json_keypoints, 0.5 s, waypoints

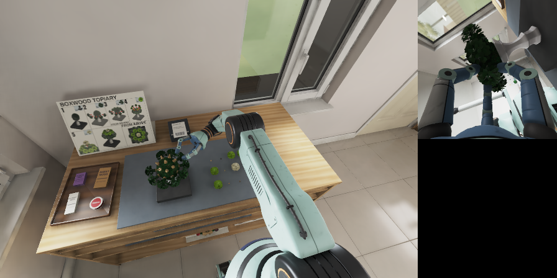R 486 226 948, -59 80 -4, -67 -52 -53, 34, tips 0 -23 146, 23 14 146, -22 13 146. Base. Head -12 50. Camera 43 194 1570, 63 -13 -77, -21 -98 0
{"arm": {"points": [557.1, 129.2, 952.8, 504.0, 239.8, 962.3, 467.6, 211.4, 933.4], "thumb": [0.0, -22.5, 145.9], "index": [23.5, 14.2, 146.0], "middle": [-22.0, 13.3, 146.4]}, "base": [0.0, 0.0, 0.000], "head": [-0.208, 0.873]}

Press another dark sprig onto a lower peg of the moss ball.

{"arm": {"points": [556.4, 130.1, 952.5, 506.0, 242.7, 964.3, 464.3, 210.3, 931.1], "thumb": [0.0, -26.9, 146.1], "index": [26.9, 16.5, 146.2], "middle": [-25.4, 15.5, 146.6]}, "base": [-0.1, -0.2, 0.000]}
